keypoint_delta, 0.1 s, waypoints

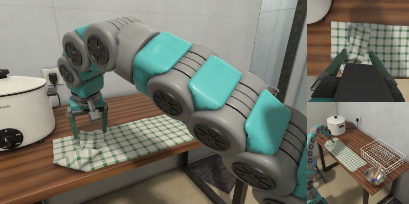R -198 275 487, -17 92 36, 91 1 42, 73. Camera 341, 0 34 94, 100 1 0

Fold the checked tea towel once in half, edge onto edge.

R513531517543502520464502477
